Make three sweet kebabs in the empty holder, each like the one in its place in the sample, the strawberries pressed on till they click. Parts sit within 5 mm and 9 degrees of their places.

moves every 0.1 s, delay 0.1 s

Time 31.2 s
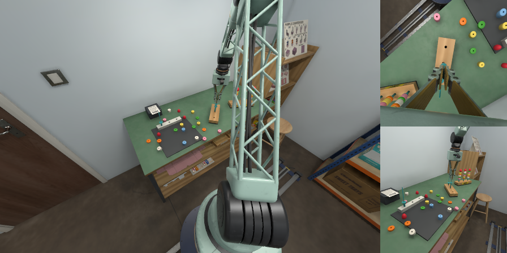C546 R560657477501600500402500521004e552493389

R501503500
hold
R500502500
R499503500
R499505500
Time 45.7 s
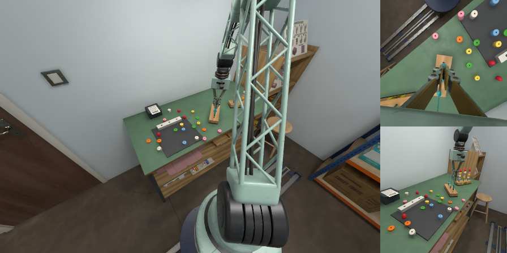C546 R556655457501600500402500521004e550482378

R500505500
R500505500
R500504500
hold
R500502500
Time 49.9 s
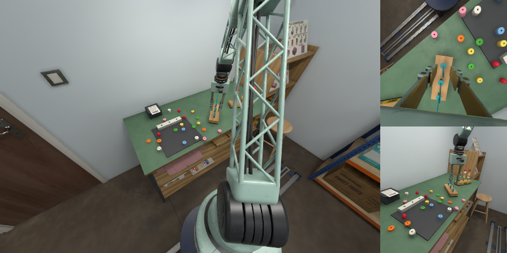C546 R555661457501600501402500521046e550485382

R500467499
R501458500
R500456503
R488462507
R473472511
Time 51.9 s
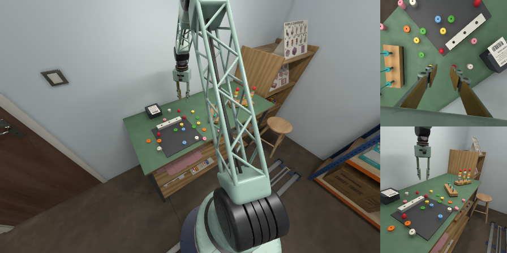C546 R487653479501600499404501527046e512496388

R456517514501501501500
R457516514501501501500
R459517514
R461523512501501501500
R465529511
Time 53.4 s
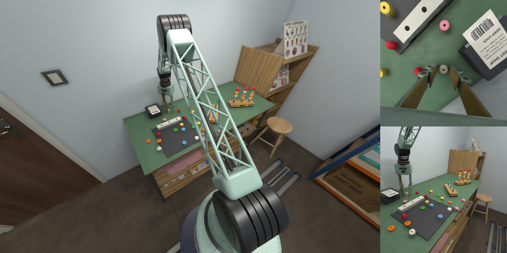C546 R453687489500600500405500530046e488529403

R500503501
R500507501
R500509500
R500507500
R500504500
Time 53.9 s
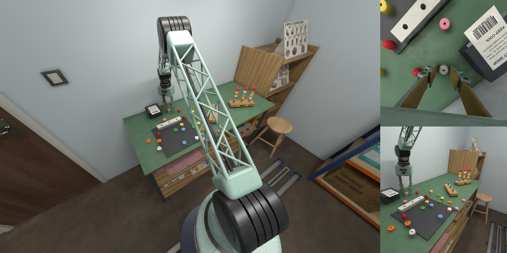C546 R453690489500600500405500530046e487530404

R500503500
hold
R500500499500500500477
hold
R500500500
hold
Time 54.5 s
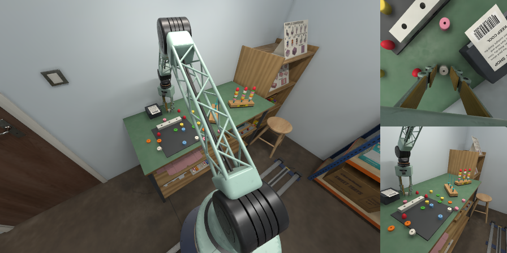C546 R453691489500600501405500530046e487531404

hold
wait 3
R500498500
R501495500
R501490500
R500487500
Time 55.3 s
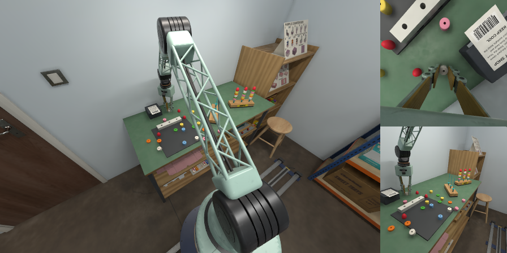C546 R453690489500600501405500530029e488530404

R499484501
R500481501
R502474500
R505468499
R515464500
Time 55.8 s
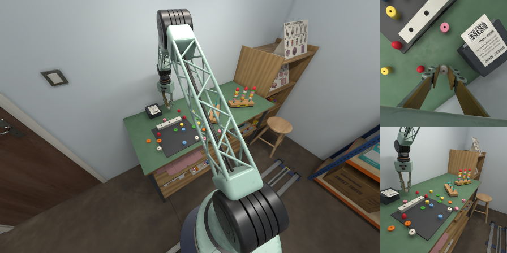C546 R454680489500600501405500530029e489524401

R526467502
R536474503498499500500
R543480503
R544483503499499499500
R545483502500498499500
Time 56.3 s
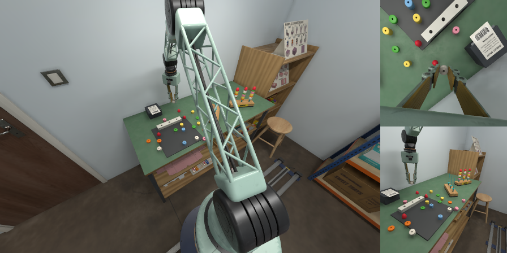C546 R469664490499600501404499529029e500512398

R545483502
R545484502499499499500
R544485502499499499500
R545485502
R544485502499499499500
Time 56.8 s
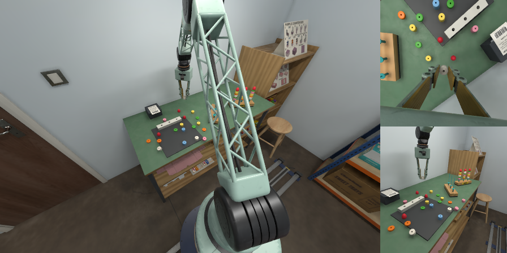C546 R493655491499600501404499526029e515504396

R544485502499498499500
R543485503
R543485503500499498500
R543484504500499498500
R543484504500499499500
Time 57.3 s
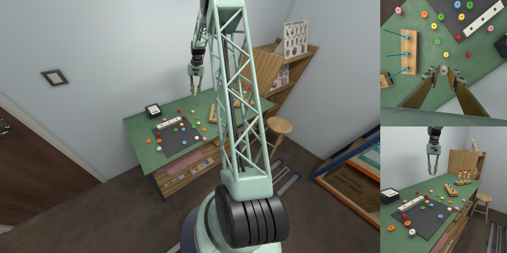C546 R517647493499600500403499524029e528499394

R544485503500498499500
R545487502
R546490503
R546493504
R546496504
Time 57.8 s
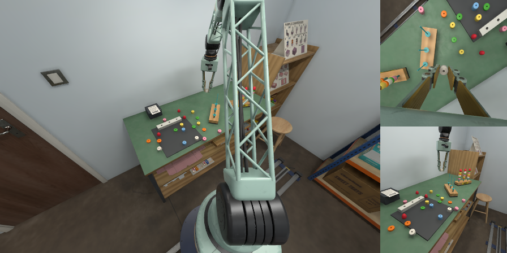C546 R541639495500600501402500522029e542496392

R544499502
R537504501500500499500
R528508501
R517511501
R507512500
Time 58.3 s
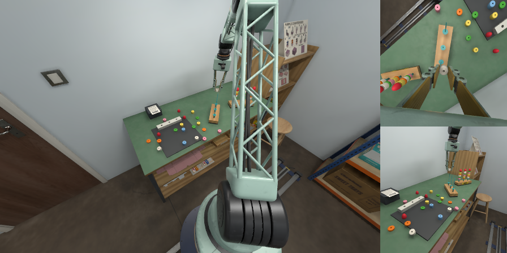C546 R562640496499600500402499522029e554498393

R501508499
R500502500
hold
hold
R500501500
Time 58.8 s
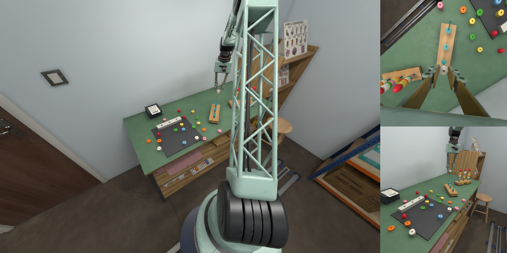C546 R564643496501600501402501522029e554499394

R500501499
R500502498
R500502499
R500503499
R500503499
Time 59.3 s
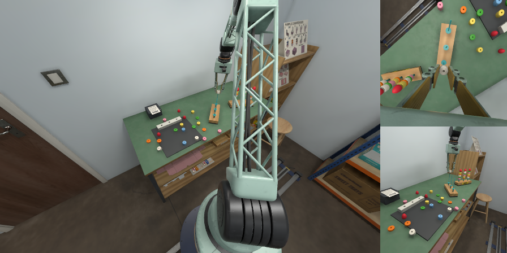C546 R564644496501600501402500522029e554499394

R500503499
R500503500
R500504500
R500505500
R500505500
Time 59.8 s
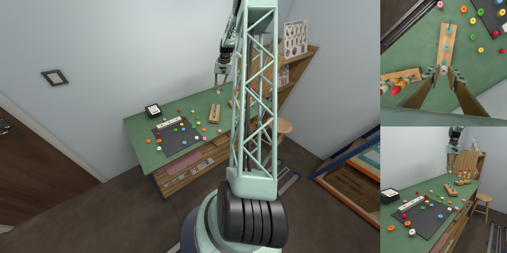C546 R564645496501600500402500522029e554500395

R500505500
R500505500
R500504500
hold
hold
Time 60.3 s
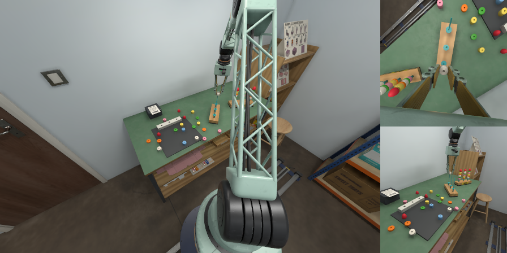C546 R564648495501600500402500522029e554501396

hold
R500504500
R500509501
R499516501
R499521500
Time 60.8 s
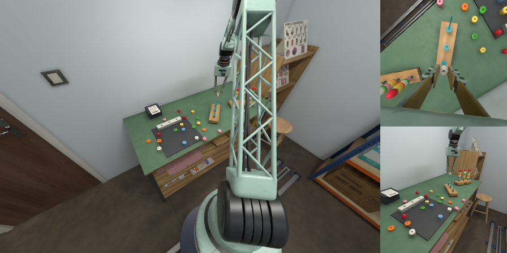C546 R564651496501600500402500522029e555502397

R499525501
R500527501
R500527501
R501525500
R501522500
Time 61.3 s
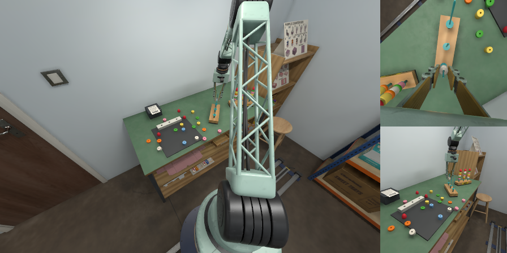C546 R564665496501600500402501522029e555509402

R500519500
R500513500
R500510499
hold
R500502500500500500516
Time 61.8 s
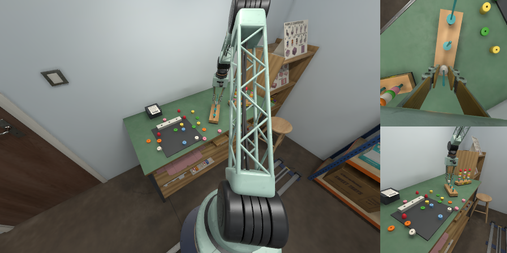C546 R564673496501600500402500522029e555514405

hold
hold
hold
hold
hold
R500496500
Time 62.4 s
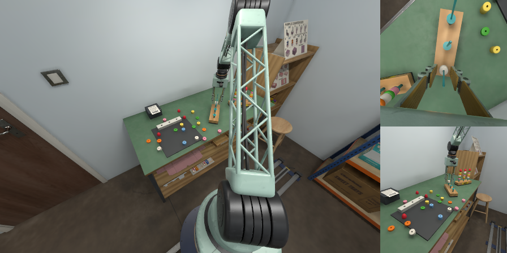C546 R564673496501600500402500522045e555514405

R499492500
R499486499
R500482500
R500473500
R499465500
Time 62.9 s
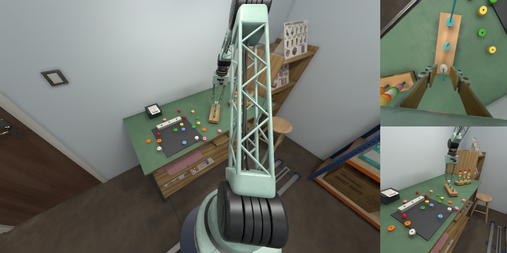C546 R564666496501600501402500522045e555511403

R499458499
R500454500
R500452497
R498454492
R490466478
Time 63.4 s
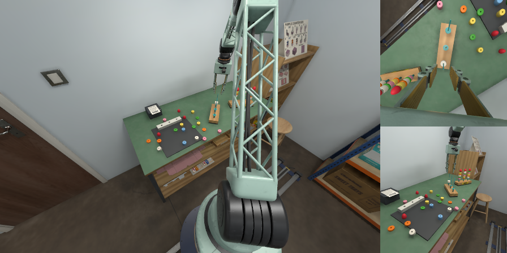C546 R564642495501600501402500522045e554499394

R483482466
R479494459
R478498457
R478499456
R477501455
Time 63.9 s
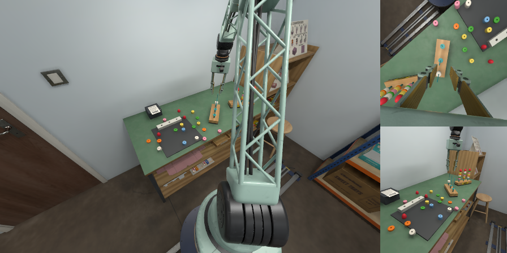C546 R554635475501600502402500522045e549483380

R478505455
R479511457
R480518458
R481525460
R484530463
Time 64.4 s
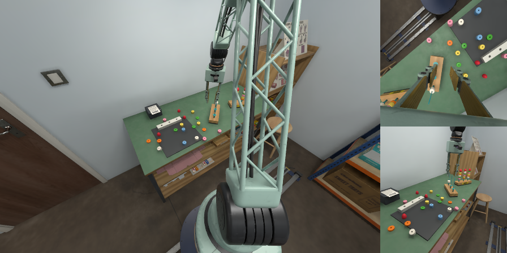C546 R543641451501600502402501522045e543473368

R486533467
R486535470
R485537472
R486539474
R489540477
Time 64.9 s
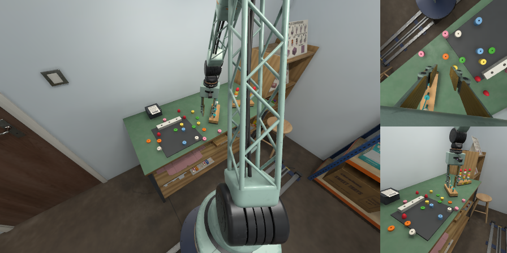C546 R535660434501600501402501522045e538475370

R493541483
R496541489
R498538494
R500532498
R500524499
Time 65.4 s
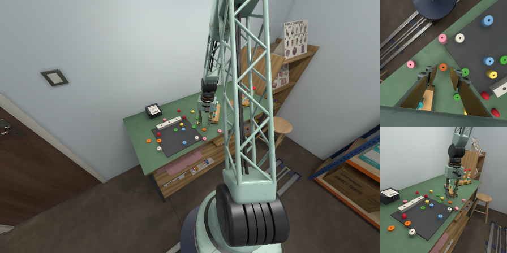C546 R532682427501600500402501522045e534486383

R501517500
R501508500
hold
hold
hold
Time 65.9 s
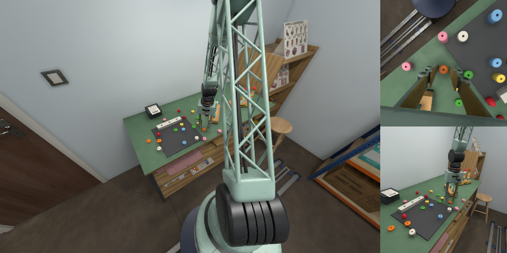C546 R532688428501600500402500522045e535492389

R500504502
R501507503
R501508503
R501505502
R501504501
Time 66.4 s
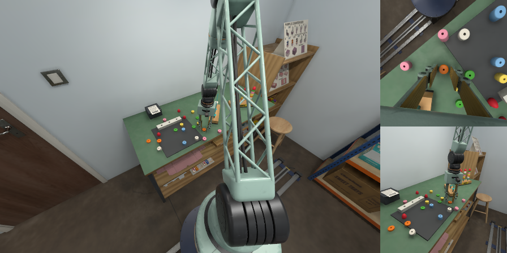C546 R533691429501600500402501522045e535494391

R501503501
hold
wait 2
R500500500500500500480
hold
hold
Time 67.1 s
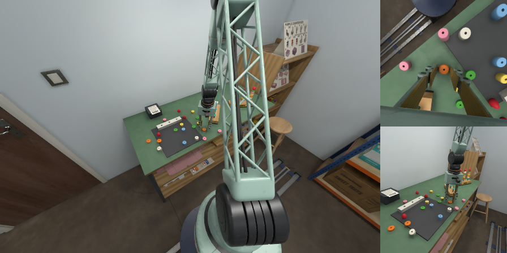C546 R533691429500600500402500521045e535495391

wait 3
R500500500500500500493
hold
hold
R499498500
R499495500
R500491500
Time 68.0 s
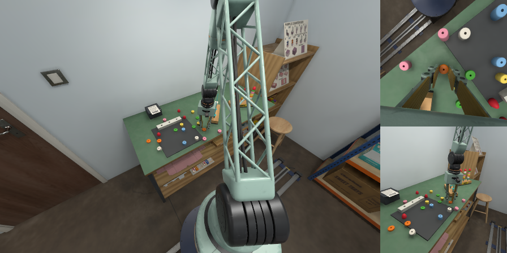C546 R533691429500600500402500521032e535495391

R501488500
R500485500
R500483500
R500476501
R501469502
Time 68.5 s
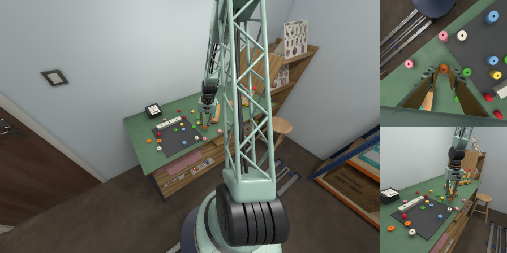C546 R533683429500600501402500521032e535489386

R503462506
R504460511
R507460516
R510462520
R513463523
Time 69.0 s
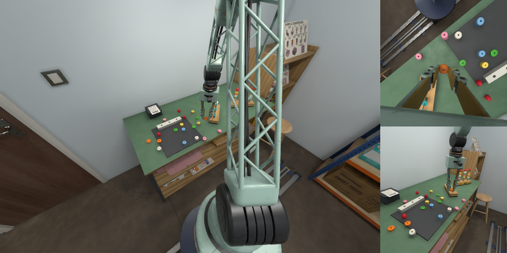C546 R535662434500600501402500521032e537478374

R513464524
R513466526
R514468529
R516474534
R518481538
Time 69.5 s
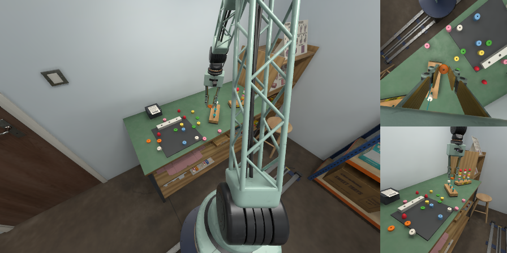C546 R542643449500600500402500521032e542473368

R519489540
R520494540
R520498541
R519500541
R519502540
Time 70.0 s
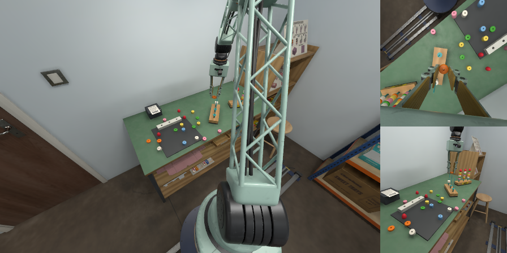C546 R552638470500600499402500521032e547480377

R518502540
R519502541
R519502539
R516506533
R512510525
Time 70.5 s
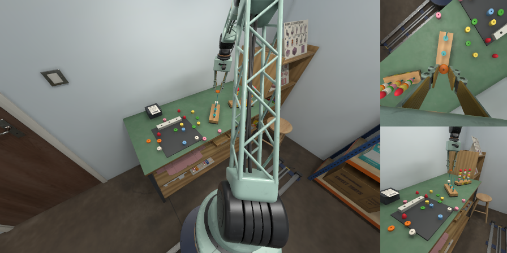C546 R562638491500600498402500521032e553493389

R507513515
R502514507
R500509502
hold
hold
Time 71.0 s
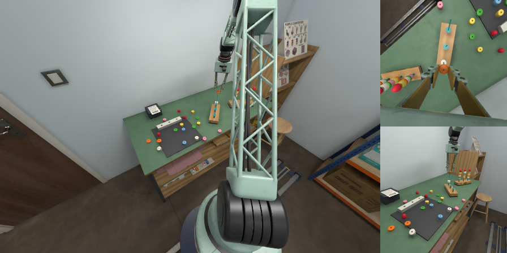C546 R564643497500600500402500521032e555500395

hold
hold
R500502501
R500505501
R500506500
R500506500
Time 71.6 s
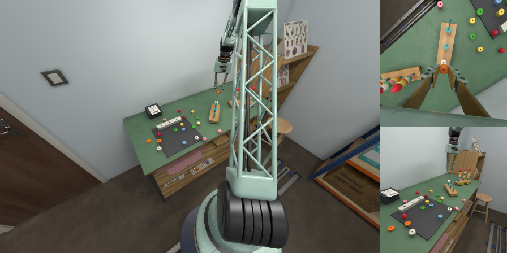C546 R564644497500600500402500521032e554501395

R500505500
R500504500
R500503499
R500503500
R500504500
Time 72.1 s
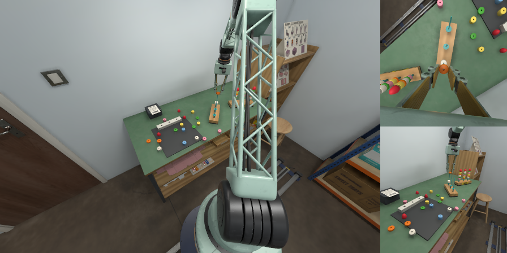C546 R564647497500600500402500521032e555501396

R500504500
R500504499
R500505500
hold
hold
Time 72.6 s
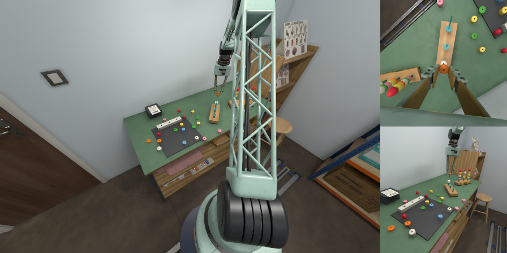C546 R564649497500600500402500521032e555502397

hold
hold
R500505499
R500510499
R500516500
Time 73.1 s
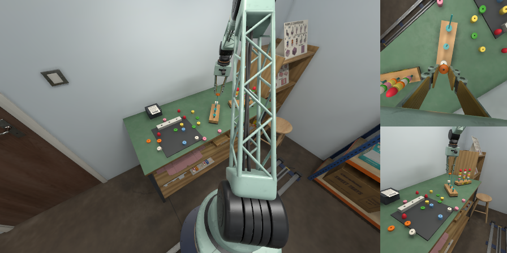C546 R564650497500600500402500521032e555503397

R500519500
R500524500501500500500
R500526500
R500522499
R499517499
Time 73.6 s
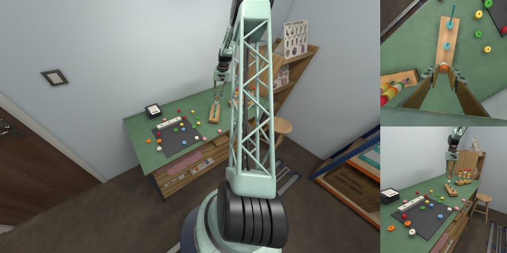C546 R564661497500600500402500521032e555508401

R500513499
R500510500
hold
R500501500500500500514
hold
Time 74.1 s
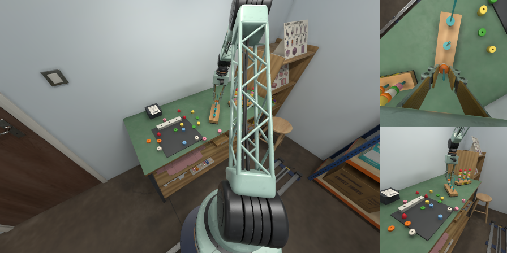C546 R564668496500600501402500521032e555511403

hold
hold
hold
hold
R500496500
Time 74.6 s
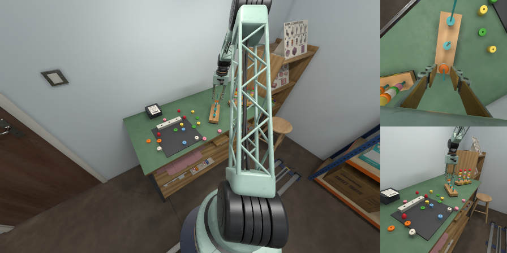C546 R564668496500600501402500521046e555511403

R500492500
R500487500
R500483501
R500474500
R500465500
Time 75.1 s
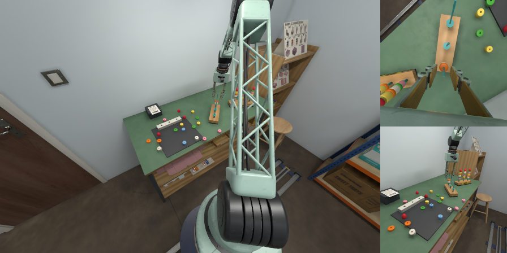C546 R564661497500600501402500521046e555508401

R500457500
R499455500
R490457499
R479463495
R465479493
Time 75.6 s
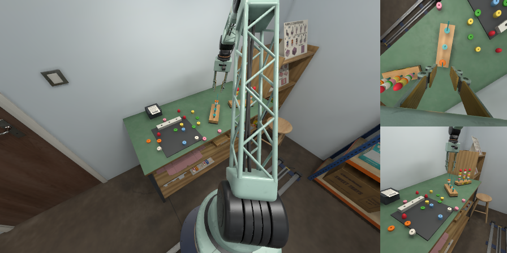C546 R562638496500600502402500522046e553498393

R455494491
R452507490
R454513490
R458520490
R461526491
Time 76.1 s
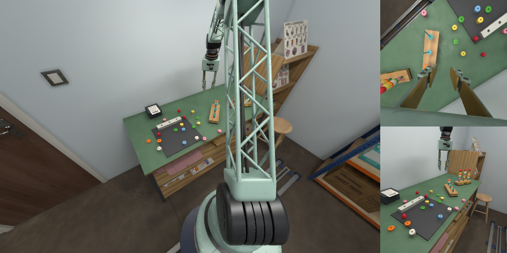C546 R538639491501600501402501521046e541493389

R465530491
R468532492
R468533491
R468534492
R470537492
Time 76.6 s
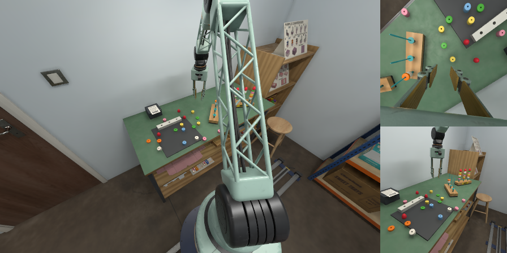C546 R520656486501600500402501521046e530497393

R475539494
R482540496
R489541499
R496537499
R499532499
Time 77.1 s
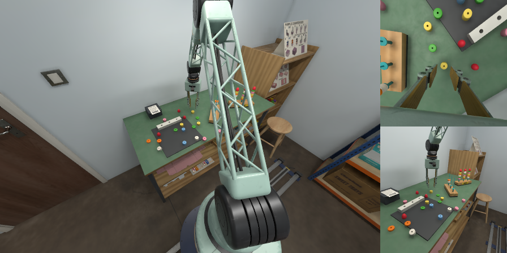C546 R509677484501600500402501521046e522508400

R500524499
R500516500
R500508500
hold
hold
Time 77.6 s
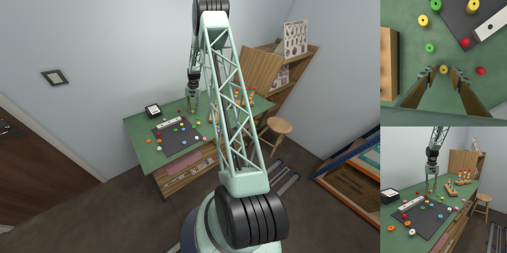C546 R509687483500600500402500521046e521515405

hold
hold
R501503500
R501506500
R500507500
R500506500
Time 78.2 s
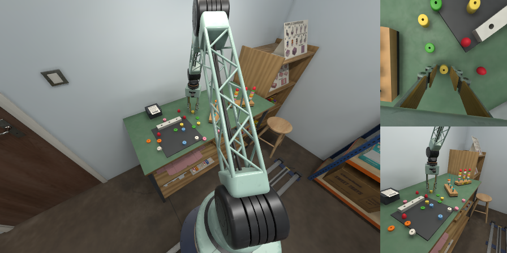C546 R509688483500600501402500521046e521516405

R500504500
R500503501
hold
R500501500500500500477
hold
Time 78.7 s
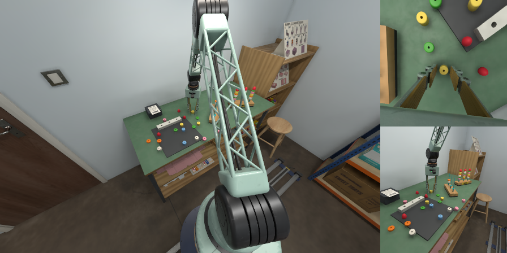C546 R509690484500600501402500521046e521517406

hold
hold
hold
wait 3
R500497500
R500494500
